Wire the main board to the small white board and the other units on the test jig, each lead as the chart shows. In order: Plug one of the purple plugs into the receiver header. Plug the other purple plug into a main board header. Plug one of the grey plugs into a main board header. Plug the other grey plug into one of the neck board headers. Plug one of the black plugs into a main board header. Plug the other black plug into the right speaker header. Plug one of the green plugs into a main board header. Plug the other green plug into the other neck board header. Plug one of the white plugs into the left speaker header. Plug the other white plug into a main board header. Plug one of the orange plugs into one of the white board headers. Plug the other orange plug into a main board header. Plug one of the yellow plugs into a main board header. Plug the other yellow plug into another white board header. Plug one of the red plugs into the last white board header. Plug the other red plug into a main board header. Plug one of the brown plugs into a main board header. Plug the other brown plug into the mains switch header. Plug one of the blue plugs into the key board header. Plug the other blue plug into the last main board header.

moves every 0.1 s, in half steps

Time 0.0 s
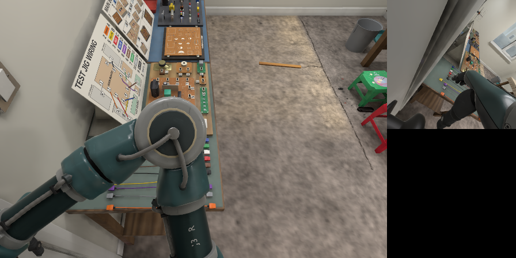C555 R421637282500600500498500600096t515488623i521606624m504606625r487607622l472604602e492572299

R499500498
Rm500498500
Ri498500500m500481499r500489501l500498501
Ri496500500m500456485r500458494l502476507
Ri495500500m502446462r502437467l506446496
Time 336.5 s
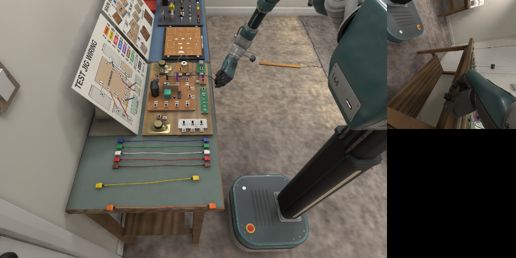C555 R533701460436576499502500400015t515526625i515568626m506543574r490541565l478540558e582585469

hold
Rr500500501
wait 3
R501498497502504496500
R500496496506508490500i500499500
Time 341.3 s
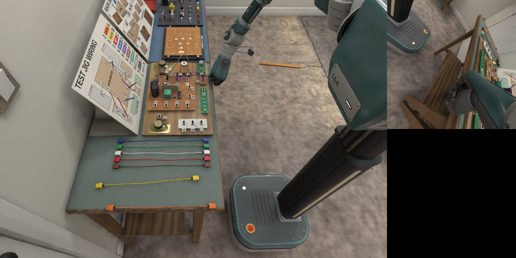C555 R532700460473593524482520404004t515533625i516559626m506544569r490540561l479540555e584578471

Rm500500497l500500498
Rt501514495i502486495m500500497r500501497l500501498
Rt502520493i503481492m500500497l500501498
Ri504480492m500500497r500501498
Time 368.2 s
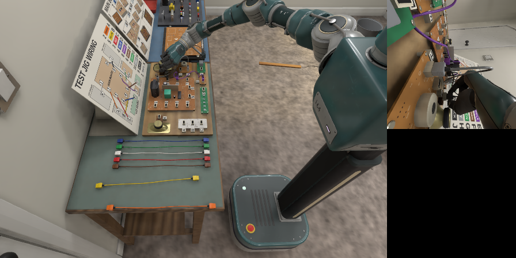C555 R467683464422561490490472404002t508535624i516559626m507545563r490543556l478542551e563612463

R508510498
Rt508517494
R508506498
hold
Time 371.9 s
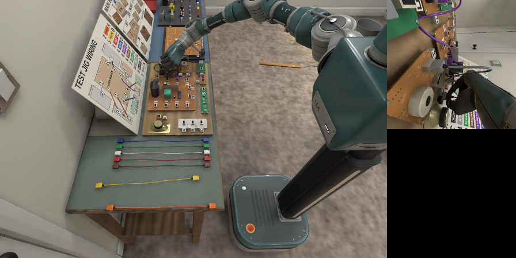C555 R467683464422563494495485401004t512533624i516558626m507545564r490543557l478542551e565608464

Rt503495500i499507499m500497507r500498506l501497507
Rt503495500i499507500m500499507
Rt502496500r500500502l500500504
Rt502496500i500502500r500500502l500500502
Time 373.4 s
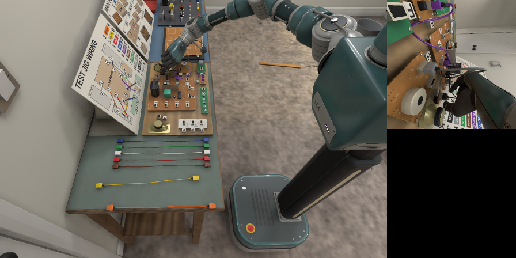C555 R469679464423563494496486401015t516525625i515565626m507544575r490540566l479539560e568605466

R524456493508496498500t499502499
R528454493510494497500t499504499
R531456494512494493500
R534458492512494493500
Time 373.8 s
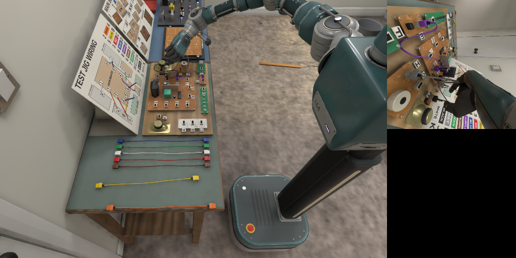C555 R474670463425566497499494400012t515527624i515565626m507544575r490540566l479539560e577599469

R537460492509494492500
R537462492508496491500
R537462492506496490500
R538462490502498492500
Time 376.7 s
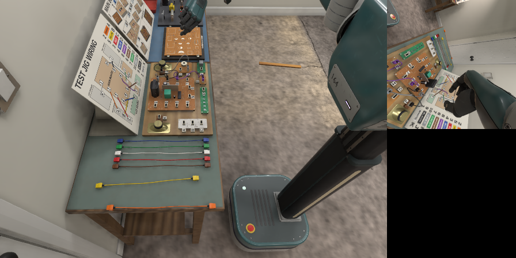C555 R492631459435576499502500400012t515528624i515565626m507544575r490540566l479539560e597571472

hold
hold
hold
R507498492501500497500
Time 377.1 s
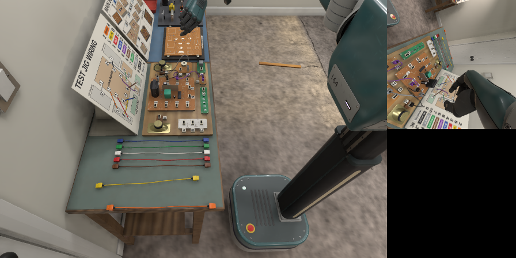C555 R493631459436576499502500400012t515528624i515565626m507544575r490540566l479539560e597571472

R514498485501500495500
R521498476500500493500
R525498467499500491500
R529498458500500488500
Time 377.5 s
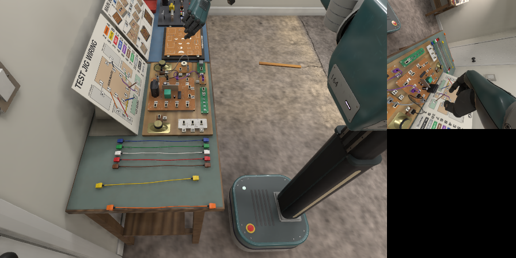C555 R497632453440580499502500400012t515528624i515565626m507544575r490540566l479539560e600571472

R532500451501500486500
R534502443500500484500
R533504437500500479500
R528506433500500477500
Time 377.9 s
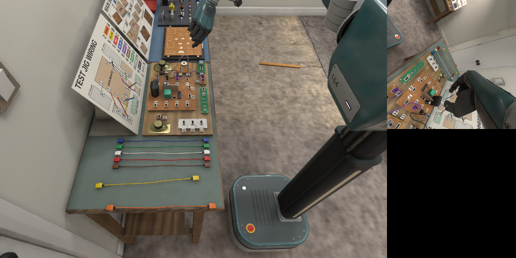C555 R504633441452588499502500400012t515528624i515565626m507544575r490540566l479539560e602570471

R522508430500500477500
R515506427499500475500
R507504424501500474500
R501504421500500472500
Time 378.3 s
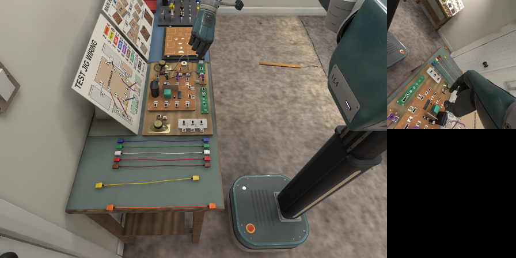C555 R507635425470595500502501400012t515528624i515565626m507544575r490540566l479539560e595570472

R495504420499500470500
R495508420501500469500e423510491
R496512421502500471500t500501500i500499500
R499516422500500472500t500503499i500495499m499500499r500500499e422508485
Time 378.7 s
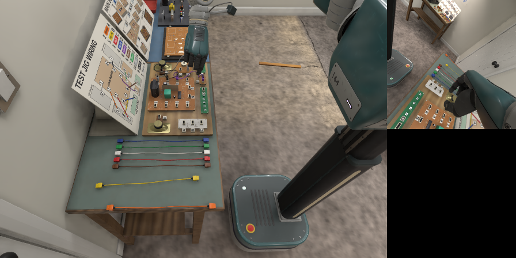C555 R507638408492600500502500400011t515528624i515565626m507544575r490540566l479539560e579573470

R501520426500502472500t500501500i500499500m499500500r501500500
R502522427500502472500t500502500i500497499r500500499
R507530429500500472500t500506499i501494498m500500498r500500498l500500498
R508536431500500472500t500499500i500499500m501500500r499500500l501500500
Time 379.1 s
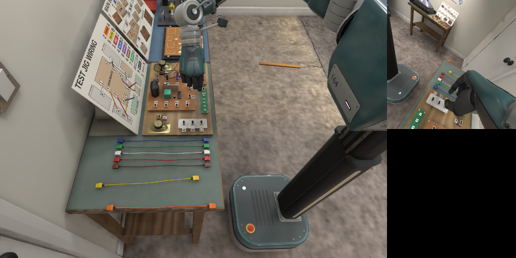C555 R508643393514599500501500400004t515533623i516559624m506544573r490540565l478539559e562576465

R511542431500500472500t500503499i500497499m500500499r499500500l500500499
R511544436500500472500t499497501i499504501m500500501r500500501l500500501
R511546438500500472500t500503500i500499500e438524457
R511550443501500474500t500499501i500503501
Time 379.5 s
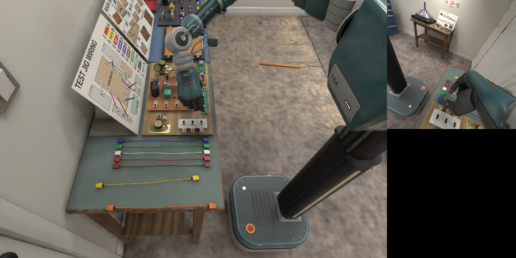C555 R510653379535594501502500400005t515532624i516560625m506544574r490540565l478539559e547581456

R512552445501500474500t500503500i500498500
R510554450499500475500t500500501i500501501
R509556456499500478500t500505499i500497499
R509562463501500481500t500499500i500501500
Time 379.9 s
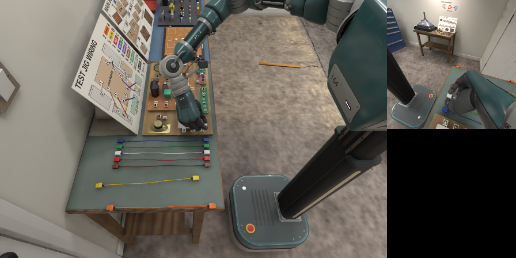C555 R513666369552585501502500400002t515535624i516559625m506544574r490540566l478539559e537590445

R508564470501500486500
R507560480500500488500
R504554486499502491500
R502548492501502495500
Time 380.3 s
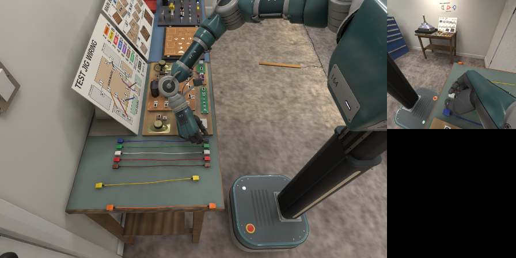C555 R514679365560580501501500400005t515533624i516561625m506544574r490540566l478539559e533599437

R501540495501500497500
R502530496
R502520499
R502510499
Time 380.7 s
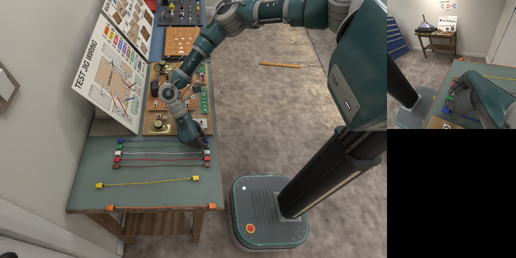C555 R514685365561580501501500400005t515532624i516561625m506544574r490540566l478539559e533603433

hold
hold
R503500498
R502504499
R501506497
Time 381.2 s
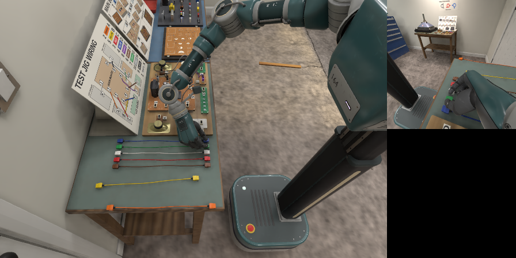C555 R514685365560580501501500400005t515532624i516561625m506544574r490540566l478539559e533604433

R501506497
R501508497
R501508497
R500508496
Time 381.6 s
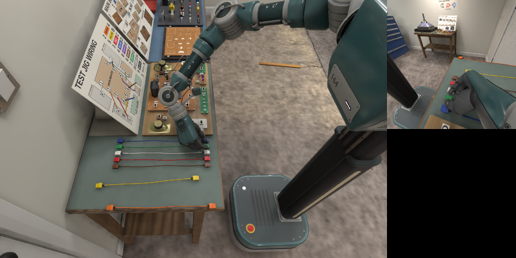C555 R513687364560580501501500400005t515532624i516561625m506544574r490540566l478539559e532605432

R501508497
R502508499
R502508499
R503508498
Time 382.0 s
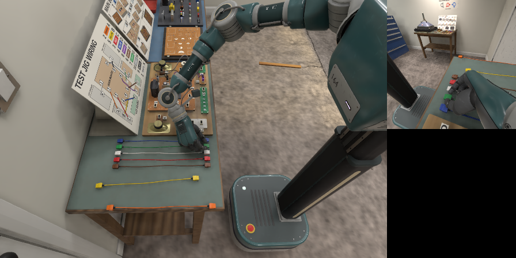C555 R513689364560580501501500400004t516533624i516561625m506544574r490540566l478539559e532606431

R503506498
R502498499
hold
Ri499501501
R502498499
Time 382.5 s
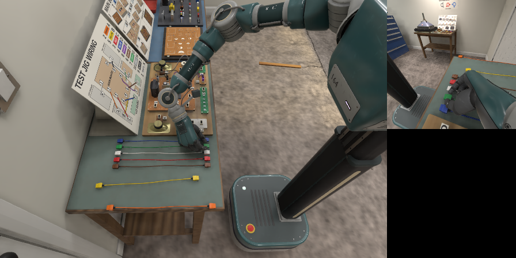C555 R513689364560580501501500400005t515533624i516561625m506544574r490540566l478539559e532606430

hold
hold
hold
Rt500497500i500503499
hold
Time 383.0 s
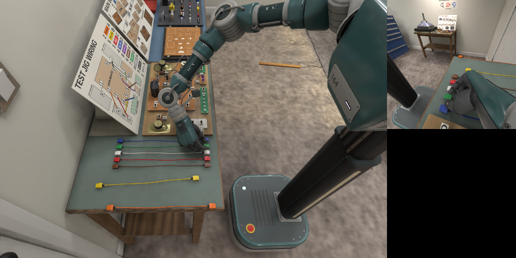C555 R513689364560580501501500400007t515531624i515562625m506544574r490540566l478539559e532606431

Ri500502500
hold
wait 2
R503500501
hold
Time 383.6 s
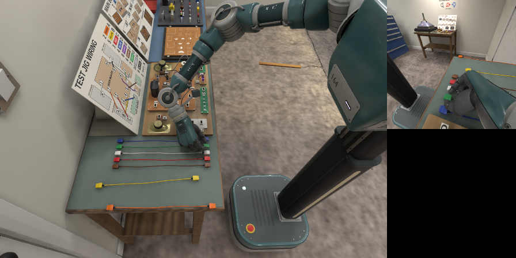C555 R513689364560580501501500400009t515530624i515563625m506544574r490540566l478539559e532606431

R503500498
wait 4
Ri499501500
R502502499
hold
hold
Rt499499500i499503500
Rt499496500i499505500
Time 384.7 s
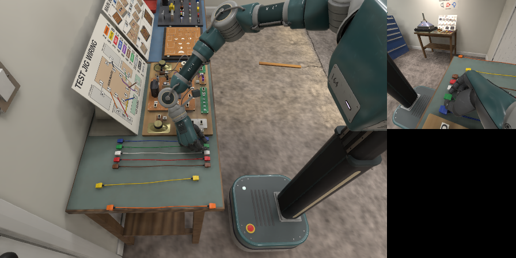C555 R513689364560580501501500400008t516530624i515563625m506544574r490540566l478539559e532606430

Ri499506500
Rt499495501
Ri499505501
Ri499505501
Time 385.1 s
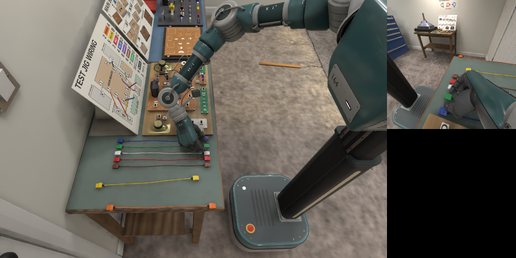C555 R513689364560580501501500400013t515527624i515566625m506544574r490540566l478539559e532606430

hold
hold
R501498497
hold
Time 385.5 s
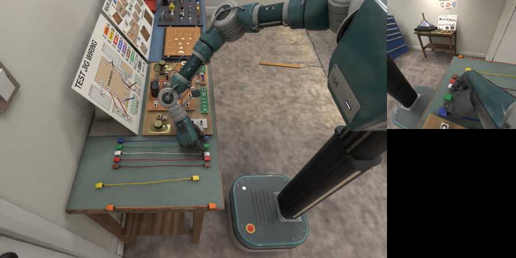C555 R513689364560580501501500400016t515526625i514569626m506544574r490540566l478539559e532606430

R501498497t499499500i500499500
Rt500501500i501497500
hold
Ri500498500
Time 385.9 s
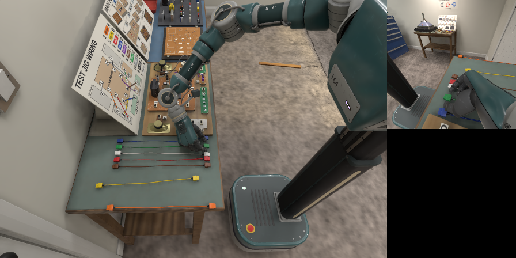C555 R513689364560580501501500400014t515527625i515567626m506544574r490540566l478539559e532606430

Rt500503500i500497500
Rt500505499i500495499
Rt500502500i500498500
Rt500501500
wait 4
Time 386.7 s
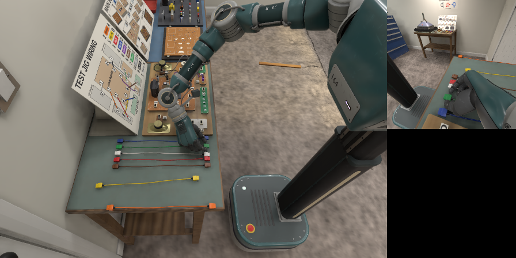C555 R513689364560580501501500400009t515530625i515564626m506544574r490540566l478539559e532606430

R503502498
R503504498
R501506497
hold
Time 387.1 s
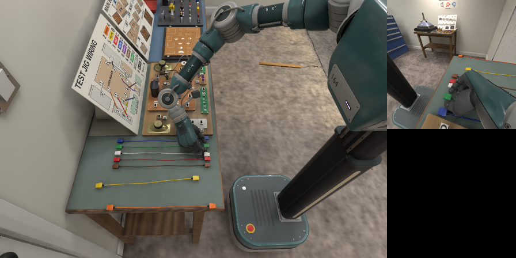C555 R513690364560580501501500400009t515530625i515564626m506544574r490540566l478539559e532607430

R502504499
hold
R502498499
R503498498
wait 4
Rt500502500i500497500
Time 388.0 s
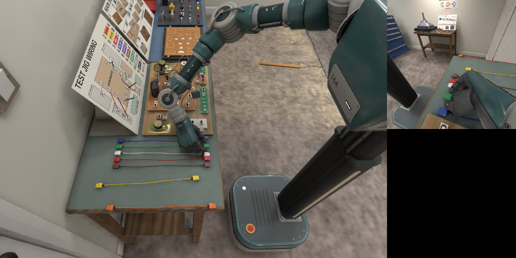C555 R513690364560580501501500400009t515530624i515564626m506544574r490540566l478539559e532607430

Rt500505500i501494500
Rt500505500i501494500
Rt500505500i501493500
Rt500505498i500493498
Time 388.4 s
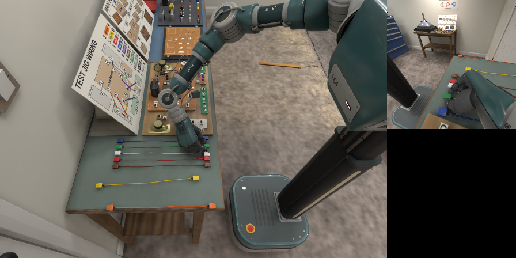C555 R513690364560580501501500400004t515533625i516561627m506544574r490540566l478539559e532607430

Rt501512496i502487495m500500497r500500498l501501498
Rt502518493i503482492r500500497
Ri503484493m500500497l501500497
Rt502519494i503483494m500500497r500500497l500500498
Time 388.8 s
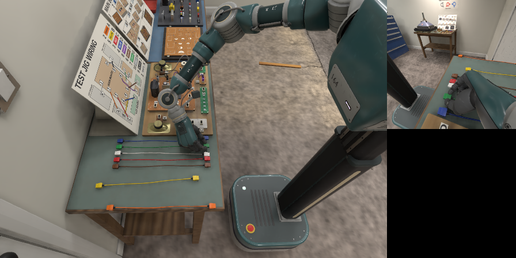C555 R513690364560580501501500400003t515533624i516558625m506544571r490540563l479540557e532607430

Rm500500497r500500497l500500498
Rm500500497l500500498
Rt502517494m500500497r500500497l500501498
Rt501516495i501485494m500500497l500501498
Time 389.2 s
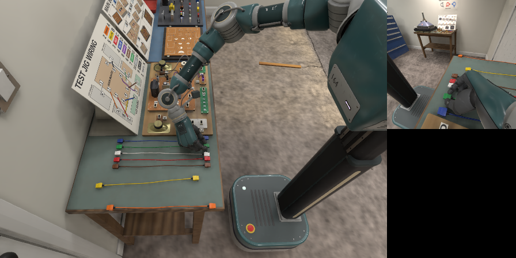C555 R513690364560580501501500400003t515534624i517559626m506544567r490540560l479540554e532607430

Rt501515495m500500497r500501497l500501498
Rt501514495i501486495m500500497l500501498
Rt502514496i502487496l500501498
Rt502514496m500501498r500501499
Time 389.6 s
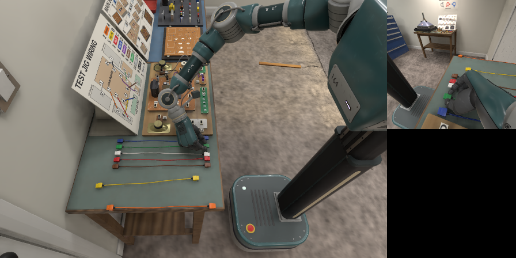C555 R513690364560580501501500400003t515533624i516559626m506544564r490541557l478541552e532607430

hold
Rt501513496i502487495r500501499
R503496498r499501499
R504492500
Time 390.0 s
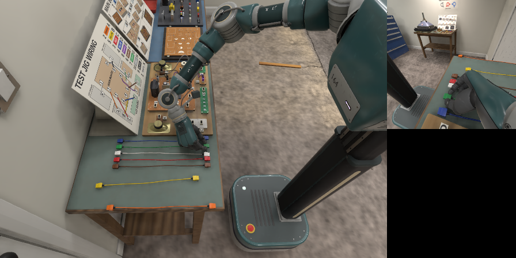C555 R513690364560580501501500400004t515533625i516559626m507545563r490542556l478542551e532607430

R509488499i502488496
R516486500
R522490499501500502500
R527496498
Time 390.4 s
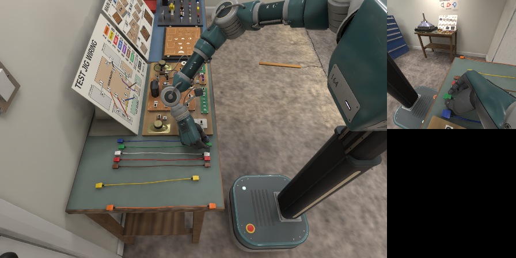C555 R516688364560580501501500400003t515534624i516559626m507545563r490542556l478542551e533605433

R530500499499500503500
R531500498499500503500
R531500498
R530500499499500503500
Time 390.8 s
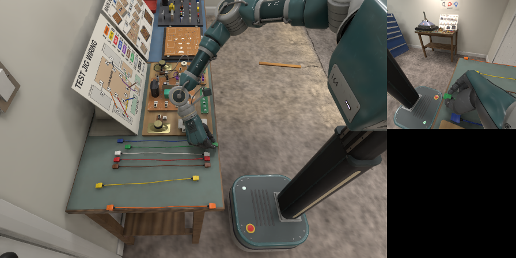C555 R522688364559581501501500400003t515534624i516559626m507545563r490542556l478542551e536604437

R531502501500500504500
R530506499500500507500
R528510500500500512500
R527510498501500513500
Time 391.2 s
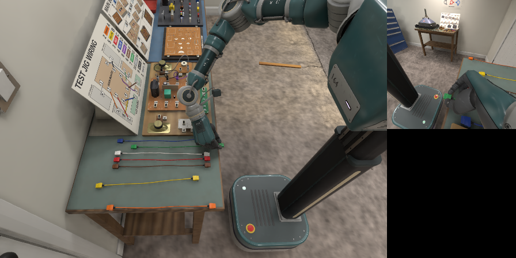C555 R528689364554584501502500400003t515534624i516559626m507545563r490542556l478542551e539603441

R524510498501500513500
R517506497500500512500
R510502497
R503500498499500503500
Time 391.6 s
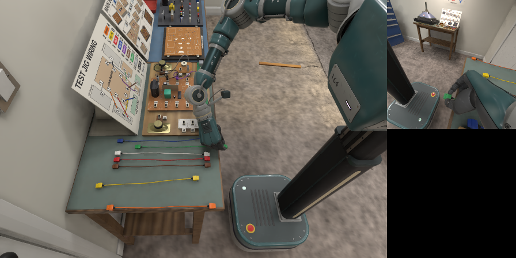C555 R531691364547588501502500400003t515534624i516559626m507545563r490542556l478542551e541603443

hold
hold
hold
Rt501508498i501493498
Rt500501500i500499500
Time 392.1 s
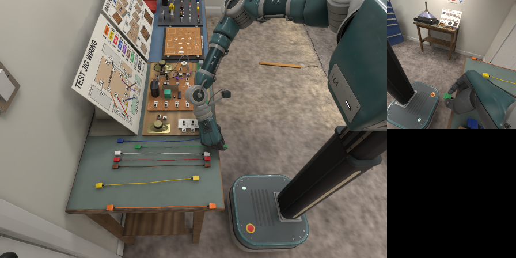C555 R531691364547588501502500400004t515533625i516559626m507545563r490542556l478542551e541603443

Rt500499500i500501500
Rt500499500i500501500
Rt500498500i500502500
Rt500498500i499502500
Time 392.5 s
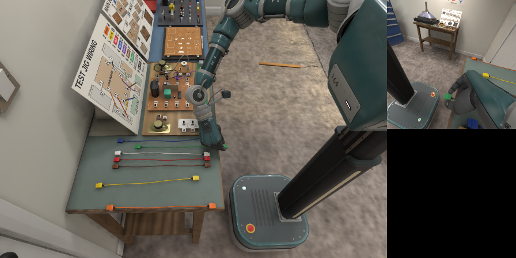C555 R531691364547588501502500400008t515531625i516561626m507545563r490542556l478542551e541603443

Rt500494499i499507499m500499503r500499502l500499502
Rt501495499i500506499m500500504r500499504l501498503
Rm500499508r501497505l501498505
Rt500499500i500501500r500499506l500500504
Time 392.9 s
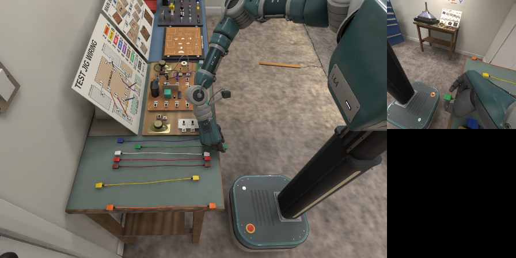C555 R531691364547588501502500400015t515526624i515568625m507544569r490540561l479540555e541603443

Rm500501504l500500502
Rm500500502r500501503l500500502
Rm500500502r500500502
Rm500499503r500500502l500500502
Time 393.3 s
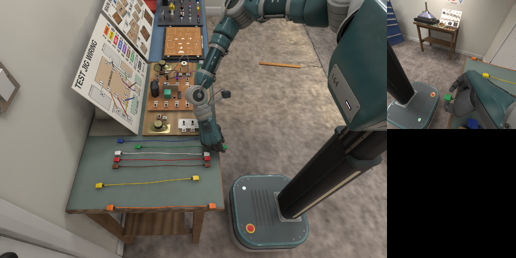C555 R531691364547588501502500400015t515526624i515568625m507544572r490540565l478540558e541603443

hold
hold
Rl501499501
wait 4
R503502498
R503508498497498499500
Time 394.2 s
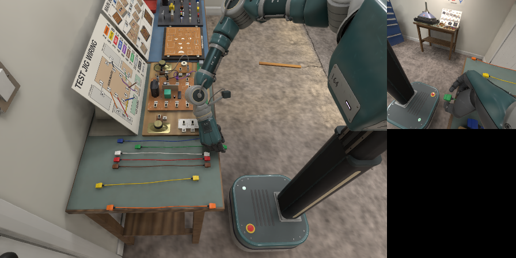C555 R531691364547588501502500400015t515526624i515568625m507543574r490540566l479539560e541603443

R502510496496498498500
R502510496496498498500
R502512496495496499500
R503510498
